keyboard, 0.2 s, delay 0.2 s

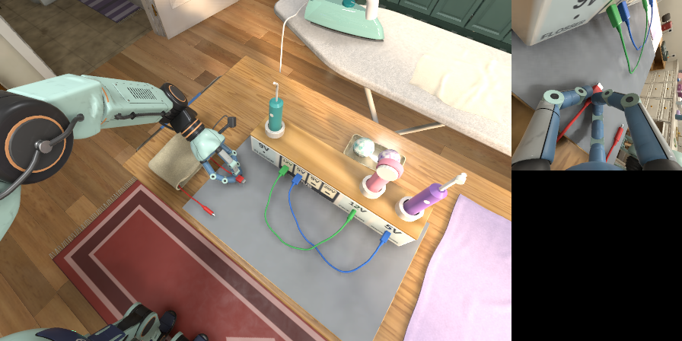R -75 627 305, 62 62 -48, -28 -40 -88, 5, tips 0 -15 146, -1 0 138, -12 9 145. Base. Camera 661, -3 89 45, 100 3 0

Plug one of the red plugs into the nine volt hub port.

> d6 r4 s5 x5
